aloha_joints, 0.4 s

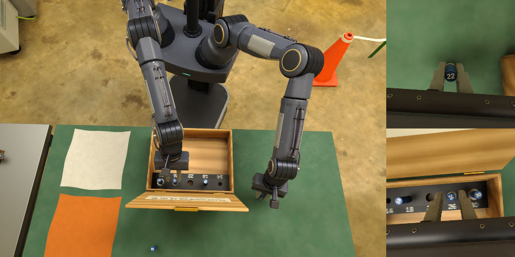R joints -43 79 -14 40 -11 49 22, 629 217 126, 40 17 -90, 38 -93 0, 27. L joints 47 48 19 70 -33 42 -12, 546 537 50, 27 4 -96, 13 -99 0, 17. Torso joints 530. Base. Camera 745 353 1002, -34 -16 -93, -40 92 -1
[0.818, 0.829, 0.335, 1.214, -0.574, 0.733, -0.210, 0.16, -0.744, 1.385, -0.247, 0.700, -0.196, 0.856, 0.377, 0.25, 0.530, 0.000, 0.000, 0.000]

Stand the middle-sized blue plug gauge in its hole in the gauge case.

[0.792, 0.760, 0.339, 1.244, -0.558, 0.772, -0.185, 0.00, -0.756, 1.265, -0.254, 0.915, -0.203, 0.773, 0.376, 0.41, 0.530, 0.000, 0.000, 0.000]
